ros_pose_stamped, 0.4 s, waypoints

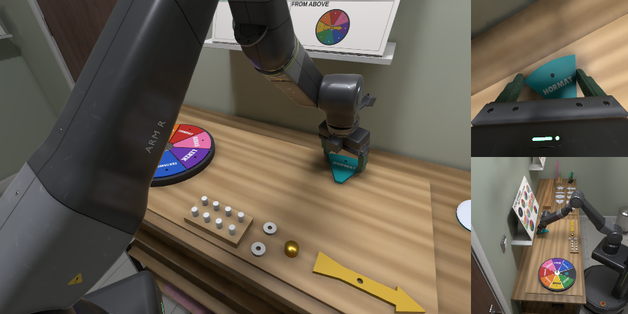R 709 201 31, 36 6 -93, 22 -98 2, 94. Base. Camera 241 -153 444, 30 73 -61, 91 -41 -5
pose: {position: {x: 0.7087, y: 0.2014, z: 0.0308}, orientation: {x: -0.977, y: -0.108, z: -0.183, w: 0.011}}
gripper: {position: 0.0943}
base: {forward: 0.0000, left: 0.0000, turn_left: 0.000}

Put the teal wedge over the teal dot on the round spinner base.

pose: {position: {x: 0.6587, y: 0.2250, z: 0.0623}, orientation: {x: -0.949, y: -0.256, z: -0.181, w: 0.043}}
gripper: {position: 0.0852}
